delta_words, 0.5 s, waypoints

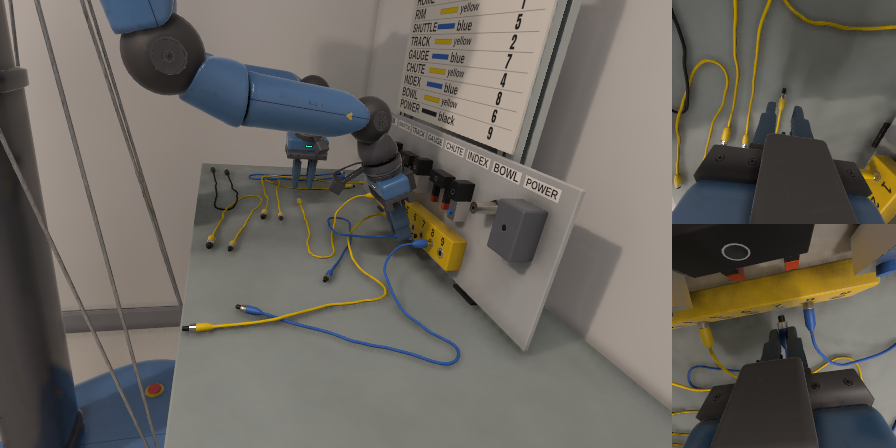R 159 293 714, 42 90 11, 26 0 -97, 13. L -50 302 985, -4 98 17, 97 0 23, 24. Base. Camera 362, 4 38 92, 99 -12 0

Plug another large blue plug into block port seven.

R right 16 up 1 away 5 tipaway 0 close 13 L right 0 B500500500
